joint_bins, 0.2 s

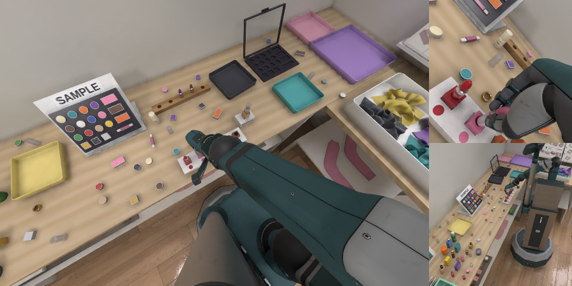R joints -91 -9 140 12 0, 38 389 89, 0 -1 -100, -1 100 -1, 6, tips 15 36 124, 20 56 125, 4 59 124. Torso joints 480. Base. Head 52 69. Camera -25 217 606, 23 28 -93, 78 -62 0

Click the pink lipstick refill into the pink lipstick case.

127 128 130 124 129 0 128 128 128 128 128 128 128 128 128 128 128 128 128 128 128
